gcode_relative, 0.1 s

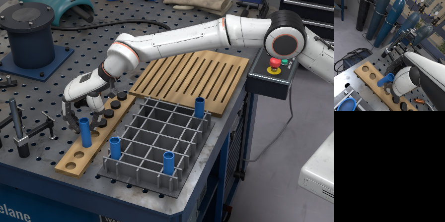R 753 467 92, 0 0 -100, 86 51 0, 20, tips 21 45 176, 34 89 178, 9 85 177, -14 57 85, -30 58 76. Base. Camera -189 1246 1129, 49 -60 -63, -78 -63 0

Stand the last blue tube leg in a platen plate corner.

G91 G1 X-0.3 Y0.3 Z2.4 A0.0 B0.0 C0.0 S5.2
M100 (ring) -0.4 0.3 -1.8
M100 (little) -0.3 0.5 -1.4
